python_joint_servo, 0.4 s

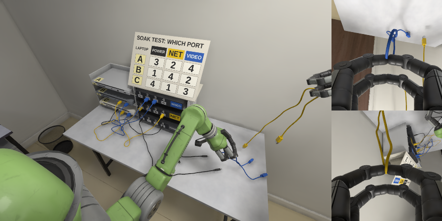R joints 21 52 61 23 113 -145 -80, 661 -212 1295, 38 66 -64, -87 50 0, 0, tips 18 -8 131, 18 7 131, -18 5 131, -18 -5 131. L joints -14 -5 61 71 80 -121 -94, 528 -72 1012, 19 -68 -71, 97 26 0, 0, tips 19 7 130, 18 -5 130, -18 -5 131, -18 5 131. Torso joints 686. Base. Head 25 41. Camera 111 34 1540, 68 32 -66, 42 -91 0
right.servo_j([0.359, 0.908, 1.058, 0.399, 1.964, -2.538, -1.402])
right.gripper.move(0.000)
right.move_thumb(0.018, -0.008, 0.131)
right.move_index(0.018, 0.007, 0.131)
right.move_middle(-0.018, 0.005, 0.131)
right.move_ring(-0.018, -0.005, 0.131)
left.servo_j([-0.241, -0.096, 1.067, 1.235, 1.402, -2.120, -1.637])
left.gripper.move(0.000)
left.move_thumb(0.019, 0.007, 0.130)
left.move_index(0.018, -0.005, 0.130)
left.move_middle(-0.018, -0.005, 0.131)
left.move_ring(-0.018, 0.005, 0.131)
torso.move(0.686)
base.move(0.000, 0.000, 0.000)
head.move(0.434, 0.721)

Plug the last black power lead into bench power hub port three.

right.servo_j([0.359, 0.905, 1.061, 0.400, 1.964, -2.538, -1.401])
right.move_thumb(0.018, 0.006, 0.122)
right.move_index(0.018, -0.014, 0.117)
right.move_middle(-0.018, -0.015, 0.117)
right.move_ring(-0.018, 0.014, 0.117)
left.move_thumb(0.019, -0.005, 0.122)
left.move_index(0.018, 0.014, 0.117)
left.move_middle(-0.018, 0.014, 0.118)
left.move_ring(-0.018, -0.014, 0.117)
head.move(0.433, 0.722)
